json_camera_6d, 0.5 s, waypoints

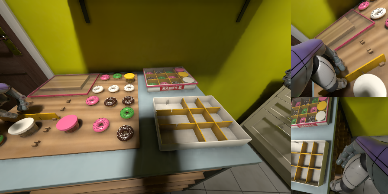R 421 -39 253, -65 76 5, -2 -8 100, 39, tips 15 20 124, 21 74 125, 4 74 125, -12 75 122. L -435 47 329, 0 74 67, 8 67 -74, 16, tips 15 -31 124, 24 -62 125, 6 -62 125, -10 -40 66. Base. Camera 315, 0 -76 -65
{"right": {"position": [0.421, -0.039, 0.253], "rotation": [-0.761, -0.645, -0.068, -0.021, -0.081, 0.997], "gripper": 0.039, "thumb": [0.015, 0.020, 0.124], "index": [0.021, 0.074, 0.125], "middle": [0.004, 0.074, 0.125], "ring": [-0.012, 0.075, 0.122]}, "left": {"position": [-0.435, 0.047, 0.329], "rotation": [0.997, -0.055, 0.054, 0.077, 0.672, -0.736], "gripper": 0.016, "thumb": [0.015, -0.031, 0.124], "index": [0.024, -0.062, 0.125], "middle": [0.006, -0.062, 0.125], "ring": [-0.010, -0.040, 0.066]}, "base": [0.000, 0.000, 0.000]}

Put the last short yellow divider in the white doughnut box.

{"right": {"position": [0.420, -0.039, 0.252], "rotation": [-0.761, -0.645, -0.068, -0.020, -0.081, 0.996], "gripper": 0.039, "thumb": [0.015, 0.020, 0.125], "index": [0.021, 0.074, 0.125], "middle": [0.004, 0.074, 0.125], "ring": [-0.012, 0.075, 0.122]}, "left": {"position": [-0.434, 0.058, 0.341], "rotation": [0.997, -0.048, 0.059, 0.076, 0.673, -0.736], "gripper": 0.014, "thumb": [0.015, -0.033, 0.124], "index": [0.024, -0.064, 0.125], "middle": [0.006, -0.061, 0.125], "ring": [-0.010, -0.040, 0.066]}, "base": [0.000, 0.000, 0.000]}
